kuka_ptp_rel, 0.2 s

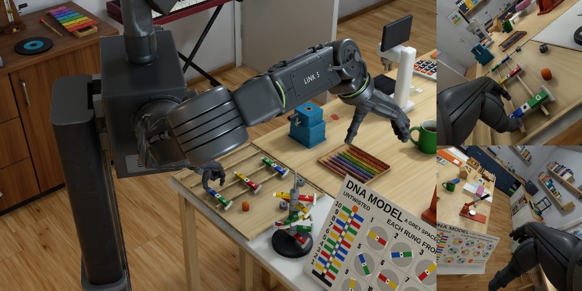R joints -7 126 25 120 102 -56 48, 461 -274 607, 0 0 -100, 100 0 0, 81, tips 13 -10 103, 18 89 104, 3 89 105, -11 90 102, -24 88 86. L joints 0 64 -78 109 -30 -59 133, 235 308 55, 5 -9 -99, -88 -47 0, 25, tips 13 -13 104, 13 -66 106, 6 -36 63, -8 -33 56, -18 -33 50. Torso joints 899. Base. Camera 28 -1148 1266, 12 80 -58, 98 -18 -4

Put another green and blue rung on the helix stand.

L: PTP_REL {A1 -0.29, A2 -1.78, A3 0.07, A4 -3.06, A5 -0.99, A6 1.14, A7 0.85}
L: GRIP(17.7)
L: SET_thumb({thumb_x 0.0, thumb_y -1.0, thumb_z 0.0})
L: SET_index({index_x 0.0, index_y 2.1, index_z 0.0})
